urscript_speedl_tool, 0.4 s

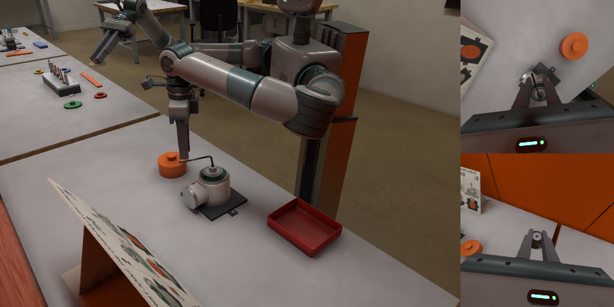R -472 337 1193, -44 56 -71, -85 0 53, 22. L -128 493 814, 0 100 1, -2 -1 100, 30. Base. Camera 665, 0 52 85, 100 0 0

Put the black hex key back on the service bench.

speedl(in_tool([0.000, 0.000, 0.000, 0.00, 0.00, 0.00]), a=5) # right
rq_move(255) # right
speedl(in_tool([0.001, -0.001, 0.034, 0.00, -0.01, -0.02]), a=5) # left
rq_move(195) # left
set_base([0.000, 0.000, 0.000])
